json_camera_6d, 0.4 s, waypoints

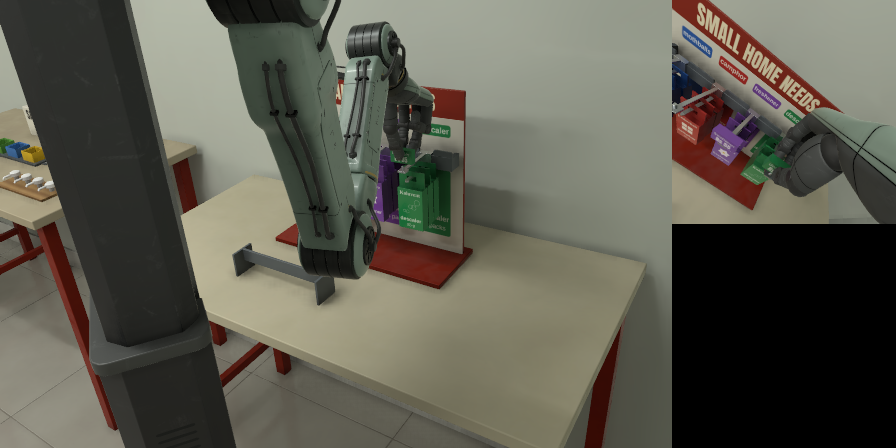R 133 -149 1216, 9 88 47, 56 -44 70, 8, tips 19 41 148, 30 68 150, 7 68 150, -13 52 67. Base. Camera 1522, -9 -88 -47
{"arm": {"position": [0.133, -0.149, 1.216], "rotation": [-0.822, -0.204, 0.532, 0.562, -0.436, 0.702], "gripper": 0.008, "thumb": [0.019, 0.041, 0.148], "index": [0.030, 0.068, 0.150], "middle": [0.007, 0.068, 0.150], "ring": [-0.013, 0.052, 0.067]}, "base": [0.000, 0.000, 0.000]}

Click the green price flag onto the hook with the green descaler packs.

{"arm": {"position": [0.133, -0.144, 1.219], "rotation": [-0.822, -0.204, 0.532, 0.563, -0.437, 0.702], "gripper": 0.000, "thumb": [0.022, 0.062, 0.141], "index": [0.028, 0.058, 0.146], "middle": [0.007, 0.058, 0.145], "ring": [-0.013, 0.052, 0.067]}, "base": [0.000, 0.000, 0.000]}
